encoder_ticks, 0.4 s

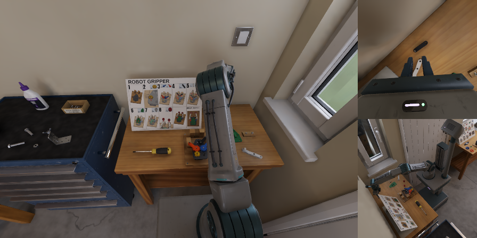R joints -7 52 -35 72 29 56 6, 702 -149 88, 12 -9 -99, -58 -81 0, 22. Torso joints 521. Base. Camera 3 146 683, 68 -3 -73, -5 -100 0
1966,2642,1651,2869,2377,2687,2117,22,521,0,0,2048

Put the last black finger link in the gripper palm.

1986,2686,1669,2839,2390,2658,2114,22,521,0,0,2048
